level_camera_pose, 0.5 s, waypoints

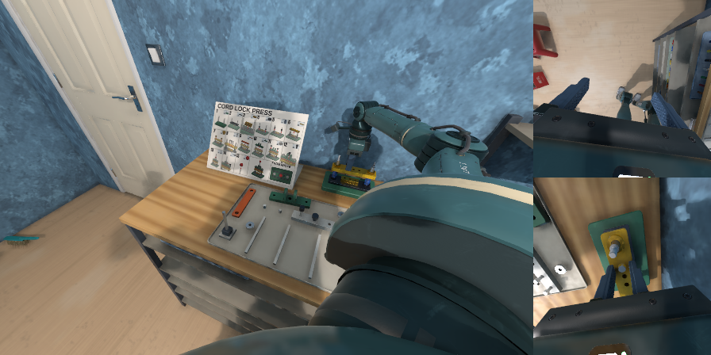R 318 426 620, 0 100 0, 38 0 93, 25. L -448 279 -38, -14 98 11, 62 0 79, 110. Base. Head -42 38. Camera 1355, 0 62 79, 100 0 0
R580606405500600500538500593025 L388570240486598511562500579110 B500500500 E500500

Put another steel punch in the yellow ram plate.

R580603405500600500539500592028
